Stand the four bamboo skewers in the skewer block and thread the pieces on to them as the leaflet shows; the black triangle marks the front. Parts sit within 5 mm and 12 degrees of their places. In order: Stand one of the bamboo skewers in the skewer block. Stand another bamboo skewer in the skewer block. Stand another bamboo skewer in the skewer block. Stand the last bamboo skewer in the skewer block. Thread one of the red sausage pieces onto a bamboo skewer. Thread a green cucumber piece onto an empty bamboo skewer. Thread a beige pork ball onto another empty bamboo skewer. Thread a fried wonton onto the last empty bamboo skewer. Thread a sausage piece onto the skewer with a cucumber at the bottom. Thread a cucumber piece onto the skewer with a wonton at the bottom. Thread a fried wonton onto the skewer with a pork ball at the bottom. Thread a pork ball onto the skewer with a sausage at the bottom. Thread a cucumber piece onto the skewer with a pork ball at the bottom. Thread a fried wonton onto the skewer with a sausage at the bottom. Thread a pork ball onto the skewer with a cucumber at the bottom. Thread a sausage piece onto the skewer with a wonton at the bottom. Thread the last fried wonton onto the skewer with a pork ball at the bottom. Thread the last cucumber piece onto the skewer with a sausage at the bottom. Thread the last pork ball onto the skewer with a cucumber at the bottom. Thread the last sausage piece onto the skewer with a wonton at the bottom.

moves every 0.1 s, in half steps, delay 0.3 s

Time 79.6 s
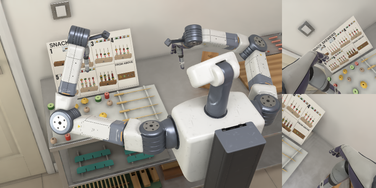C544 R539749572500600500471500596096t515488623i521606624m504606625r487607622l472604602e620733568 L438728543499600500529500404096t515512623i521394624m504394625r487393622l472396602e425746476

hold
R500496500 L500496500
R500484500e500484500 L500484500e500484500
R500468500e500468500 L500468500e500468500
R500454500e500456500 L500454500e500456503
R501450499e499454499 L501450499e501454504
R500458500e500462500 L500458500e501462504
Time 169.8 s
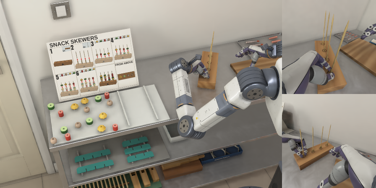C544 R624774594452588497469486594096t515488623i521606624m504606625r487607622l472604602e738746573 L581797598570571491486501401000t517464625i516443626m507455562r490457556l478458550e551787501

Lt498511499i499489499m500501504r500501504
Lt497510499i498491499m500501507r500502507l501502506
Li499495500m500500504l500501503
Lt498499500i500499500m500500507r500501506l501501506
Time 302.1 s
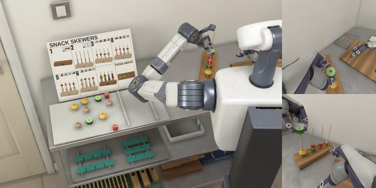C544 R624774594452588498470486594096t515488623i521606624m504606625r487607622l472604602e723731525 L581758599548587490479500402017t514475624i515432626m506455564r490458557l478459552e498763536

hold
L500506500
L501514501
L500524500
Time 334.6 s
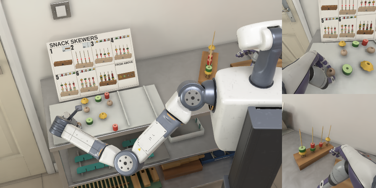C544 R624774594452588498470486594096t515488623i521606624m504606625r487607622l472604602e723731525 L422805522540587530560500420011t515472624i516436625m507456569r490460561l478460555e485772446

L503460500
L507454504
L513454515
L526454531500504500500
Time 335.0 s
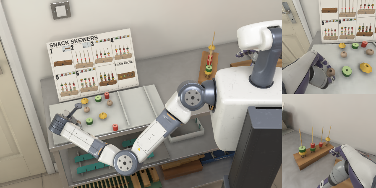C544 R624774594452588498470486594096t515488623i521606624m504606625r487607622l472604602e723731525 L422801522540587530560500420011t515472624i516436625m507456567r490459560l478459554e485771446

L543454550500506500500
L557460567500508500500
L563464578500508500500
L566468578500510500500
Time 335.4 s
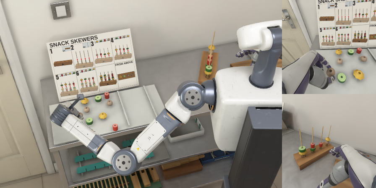C544 R624774593452588498470486594096t515488623i521606624m504606625r487607622l472604602e723731525 L426791527541587529559500419011t515472624i516436625m507456566r490458559l478460554e484769445

L566472573501510499500
L566478564501508499500
L567480557500508500500e487494516
L570482554500510500500
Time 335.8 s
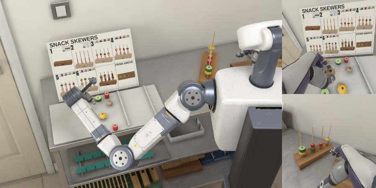C544 R624774594452588498470486594096t515488623i521606624m504606625r487607622l472604602e723731525 L440783543542587526553500415011t515472624i516436625m507456566r490458559l478460554e481769448

L571486553500510500500
L571486553501510499500
L573488551501510499500
L574488550500510500500
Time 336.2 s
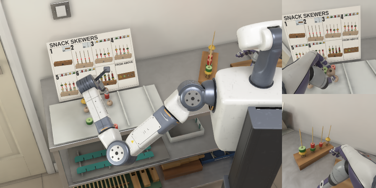C544 R624774594452588498470486594096t515488623i521606624m504606625r487607622l472604602e723731525 L455779555544587523547499412011t515472624i516436625m507456566r490458559l478460554e478768453

L574488547500510500500
L577488550503510500500
L577490550501510499500
L580490550500510500500
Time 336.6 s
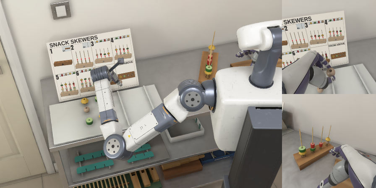C544 R624774594452588498470486594096t515488623i521606624m504606625r487607622l472604602e723731525 L471777566546587519540499409011t515472624i516436625m507456566r490458559l478460554e476767458

L578490551500510500500e475472546
L577490550500512500500
L574488550501512499500t501493499
L571484550501512499500
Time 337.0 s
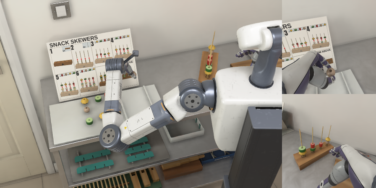C544 R624774594452588498470486594096t515488623i521606624m504606625r487607622l472604602e723731525 L488775577547587516533500406011t515472624i516436625m507456566r490458559l478460554e471764467

L570480549500512500500
L570476551500512500500
L570476554501512499500e511502583
L570474554503514500500
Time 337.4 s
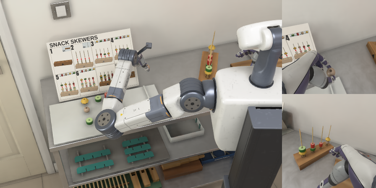C544 R624774594452588498470486594096t515488623i521606624m504606625r487607622l472604602e723731525 L504772588548587512525500403011t515472625i516436625m507456566r490458559l478460554e466757479

L573472551501516499500
L573470551500516500500
L573470549500516500500
L573468549501516499500
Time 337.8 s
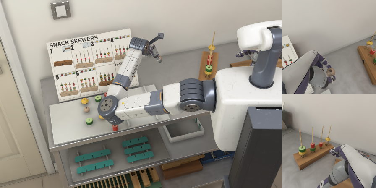C544 R624774594452588498470486594096t515488623i521606624m504606625r487607622l472604602e723731525 L520766599549587507515500401011t516472625i516436625m507456566r490458559l478460554e468756497

L573468549501514499500
L573468549500514500500
L571472544501514501500
L574476541501514501500
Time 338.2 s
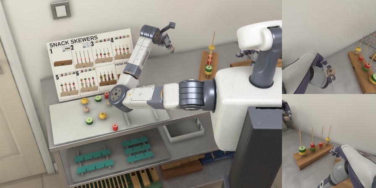C544 R624774594452588498470486594096t515488623i521606624m504606625r487607622l472604602e723731525 L536760610550587501502500400011t516472625i516436625m507456566r490458559l478460554e477759517

L575480540500514500500
L578480540501514499500
L583480539501514499500
L582482536500512500500
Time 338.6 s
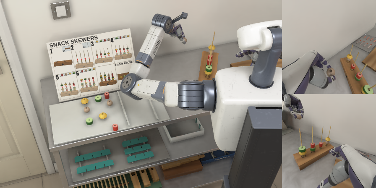C544 R624774594452588498470486594096t515488623i521606624m504606625r487607622l472604602e723731525 L552754619549587496491500400011t516471625i516436625m507456566r490458559l478460554e489757533

L577486533501510501500
L565494522501508501500
L554498513
L541500504
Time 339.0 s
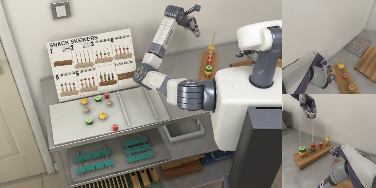C544 R624774594452588498470486594096t515488623i521606624m504606625r487607622l472604602e723731525 L569750627549587490481500402011t516471625i516436625m507456566r490458559l478460554e503753546

L530504495
L517504494
hold
L501500499
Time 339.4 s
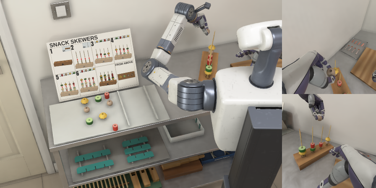C544 R624774594452588498470486594096t515488623i521606624m504606625r487607622l472604602e723731525 L580750629548587490479500402011t516471625i516436625m507456566r490458559l478460554e511751551

hold
hold
L507500498
L516502498
L521502498
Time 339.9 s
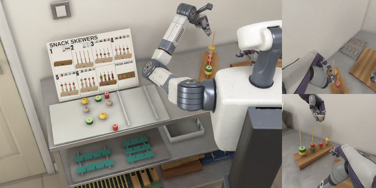C544 R624774594452588498470486594096t515488623i521606624m504606625r487607622l472604602e723731525 L582750629548587490479500402011t516471625i516436625m507456566r490458559l478460554e512752551

L523502497
L521502495
L518504496
L511506497
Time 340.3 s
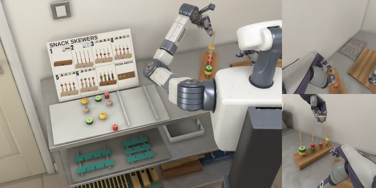C544 R624774594452588498470486594096t515488623i521606624m504606625r487607622l472604602e723731525 L585751628548587490479500402011t516471625i516436625m507456566r490458559l478460554e514752552

L507508498
L503510500
L500510500
L497510500
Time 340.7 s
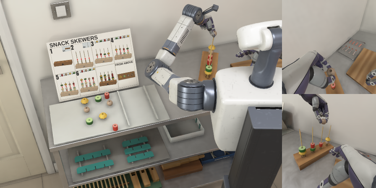C544 R624774594452588498470486594096t515488623i521606624m504606625r487607622l472604602e723731525 L588752628548587490479500402011t516471625i516436625m507456566r490458559l478460554e516753552

L499512501
L499514501
L500516500
L500514500
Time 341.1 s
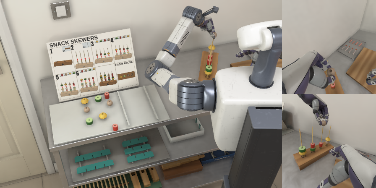C544 R624774594452588498470486594096t515488623i521606624m504606625r487607622l472604602e723731525 L588754628548587490479500402011t516471625i516436625m507456566r490458559l478460554e516754551

L500514500
L499512499
L500512497
L501512499
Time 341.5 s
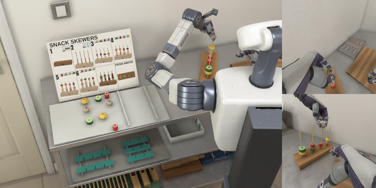C544 R624774594452588498470486594096t515488623i521606624m504606625r487607622l472604602e723731525 L588757628548587490479500402011t516471625i516436625m507456566r490458559l478460554e515756551

L500512500
L500508500
hold
hold
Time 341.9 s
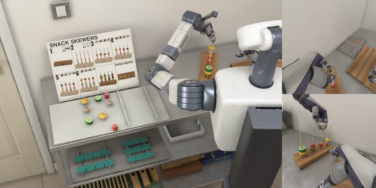C544 R624774594452588498470486594096t515488623i521606624m504606625r487607622l472604602e723731525 L588760627548587490479500402011t516471625i516436625m507456566r490458559l478460554e515757550

hold
L499504501
L499512501
L499522501
L500528500
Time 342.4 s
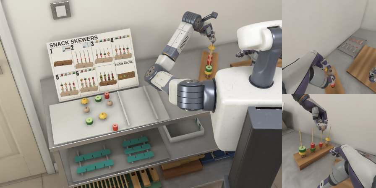C544 R624774594452588498470486594096t515488623i521606624m504606625r487607622l472604602e723731525 L588760627548587490479500402011t516471625i516436625m507456566r490458559l478460554e515758549

L500536500
L501540501
L501540501
L503538500
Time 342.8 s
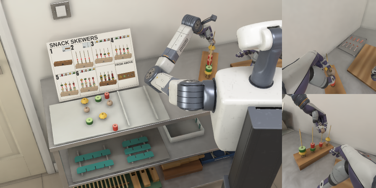C544 R624774594452588498470486594096t515488623i521606624m504606625r487607622l472604602e723731525 L588765628548587490479500402011t516471625i516436625m507456566r490458559l478460554e515759548

L500538500
L499538499
L497536500
L499530501
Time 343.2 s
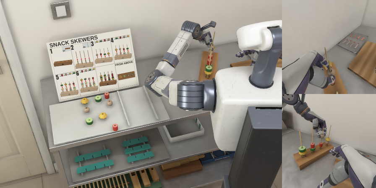C544 R624774594452588498470486594096t515488623i521606624m504606625r487607622l472604602e723731525 L589774628548587490479500402011t516471625i516436625m507456566r490458559l478460554e515763546

L500524500
L500516500
L500508500
hold
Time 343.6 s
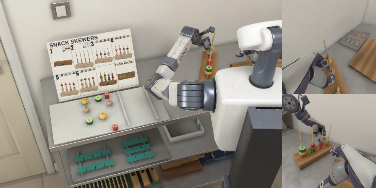C544 R624774594452588498470486594096t515488623i521606624m504606625r487607622l472604602e723731525 L588781628548587490479500402011t516471625i516436625m507456566r490458559l478460554e515766544

L500500500
hold
Lt500495498i500504499
Lt500498500i500501500
Lt500501500i500499500
Lt500503500i500497500
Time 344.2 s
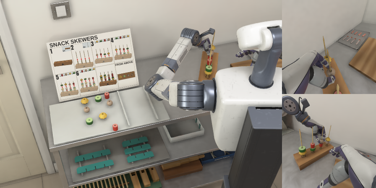C544 R624774594452588498470486594096t515488623i521606624m504606625r487607622l472604602e723731525 L588783628548587490479500402011t516471625i516436625m507456566r490458559l478460554e515767543

Lt500505500i500495500
Lt500507500i500493500m500501503r500500502l500501502
Lt500505500i500495500m500502504l501501504
Li500498500m499500506
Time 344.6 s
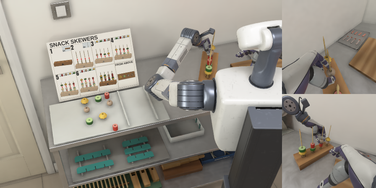C544 R624774594452588498470486594096t515488623i521606624m504606625r487607622l472604602e723731525 L588783628548587490479500402013t515473625i515434625m507456566r490458559l478460554e515767543

Lm499499505r500500502l501500504
Lr500500502l500500502
Lr500500502
L493500502r500500502l500500501
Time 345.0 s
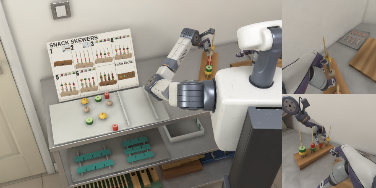C544 R624774594452588498470486594096t515488623i521606624m504606625r487607622l472604602e723731525 L588783628548587490479500402021t515479625i515428625m507457571r490458561l479461557e515767543

L484498504
L473496507
L468494507r500501501
L459492505
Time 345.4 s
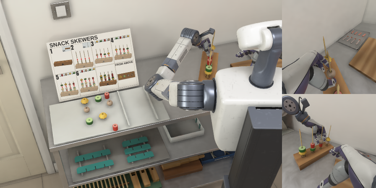C544 R624774594452588498470486594096t515488623i521606624m504606625r487607622l472604602e723731525 L588783628548587490479500402022t515479625i515427626m506456574r490458564l479461559e515767543

L456488502r500501501
L460486498
L466484498
L475486497
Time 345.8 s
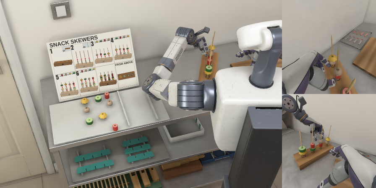C544 R624774594452588498470486594096t515488623i521606624m504606625r487607622l472604602e723731525 L581782629548587490479500402022t515479625i515427626m506456574r490459565l479461560e512766542

L483490497
L491496497
hold
hold
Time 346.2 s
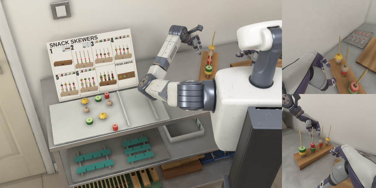C544 R624774594452588498470486594096t515488623i521606624m504606625r487607622l472604602e723731525 L573778629548587490479500402022t515479625i515427626m506456574r490460566l479461560e507765541

hold
L493498499t500503500i500496500
L484496496500498500500
L474494492t500503500
L466494489500498500500e470494485
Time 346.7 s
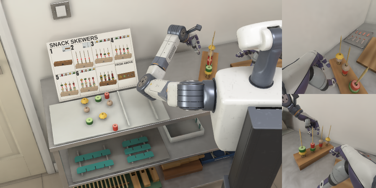C544 R624774594452588498470486594096t515488623i521606624m504606625r487607622l472604602e723731525 L572778629548587490479500402022t515479625i515427626m506456574r490460566l479461560e507765541

L457492484500496500500
L449490481499494499500
L439490474499494499500
L430492468500492500500
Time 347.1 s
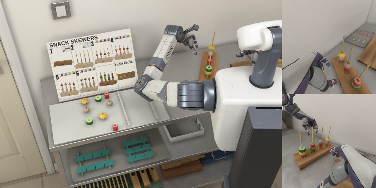C544 R624774594452588498470486594096t515488623i521606624m504606625r487607622l472604602e723731525 L567777627548587491480500402027t515482625i515424626m506456574r490460566l479461560e503764539

L423490461500490500500
L419492454500488500500
L422492449500488500500
L427492446500488500500
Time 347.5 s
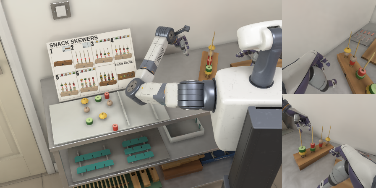C544 R624774594452588498470486594096t515488623i521606624m504606625r487607622l472604602e723731525 L554775622549587493485500401028t515482625i515423626m506456574r490460566l479461560e493764531

L427492443500486500500
L429494442499486499500
L430494440499486499500
L428494439499486499500
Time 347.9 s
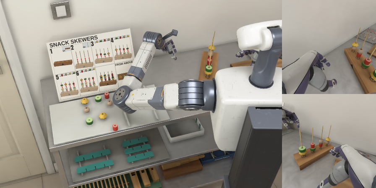C544 R624774594452588498470486594096t515488623i521606624m504606625r487607622l472604602e723731525 L537773611549587498495501400028t515482625i515423626m506456574r490460566l479461560e480762517

L433496440499486501500
L436500443499484501500e466460414
L434502444500484500500e488494418
L427506446499484499500
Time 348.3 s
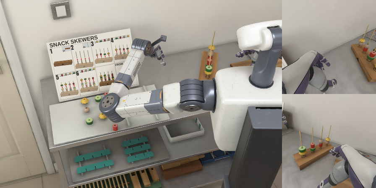C544 R624774594452588498470486594096t515488623i521606624m504606625r487607622l472604602e723731525 L522771598550587504506501400028t515482625i515423626m506456574r490460566l479461560e468754498

L423506447499484499500
L419504446499482501500
L419506446499480501500
L422508446500480500500
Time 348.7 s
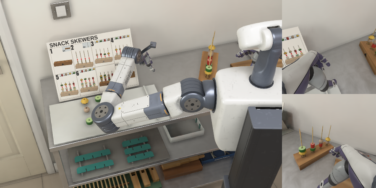C544 R624774594452588498470486594096t515488623i521606624m504606625r487607622l472604602e723731525 L507772586549587510518501402028t515482625i515423626m506456574r490460566l479461560e464751480

L424510446499480499500
L427512446497480500500
L427512446499482501500
L429512444499482501500
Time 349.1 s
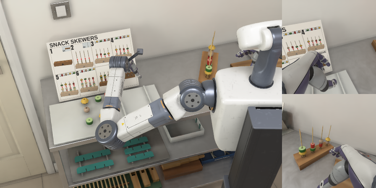C544 R624774594452588498470486594096t515488623i521606624m504606625r487607622l472604602e723731525 L490772575547586517532501405028t515482625i515423626m506456574r490460566l479461560e469759465

L429514442497482500500
L430514440500484500500
L431518439500484500500
L433520440500484500500
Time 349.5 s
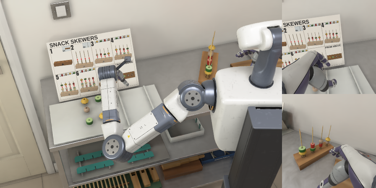C544 R624774594452588498470486594096t515488623i521606624m504606625r487607622l472604602e723731525 L474774563544587523545500411028t515482625i515423626m506456574r490460566l479461560e476765454

L436524440500486500500
L438526437500486500500
L438526440499488501500
L438528443499490501500
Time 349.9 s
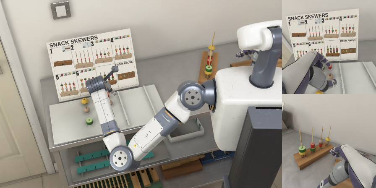C544 R624774594452588498470486594096t515488623i521606624m504606625r487607622l472604602e723731525 L459778550541587528556500417028t515482625i515423626m506456574r490460566l479461560e482769446

L438532446499492499500
L441538451499492499500
L450540460
L460540467499496501500
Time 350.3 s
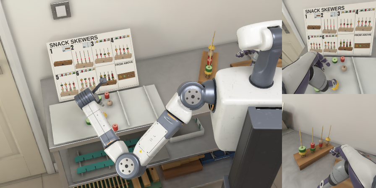C544 R624774594452588498470486594096t515488623i521606624m504606625r487607622l472604602e723731525 L445784537538587532563500423028t515482625i515423626m506456574r490460566l479461560e488770440

L474536478
L483532486
L490526493
L494520497
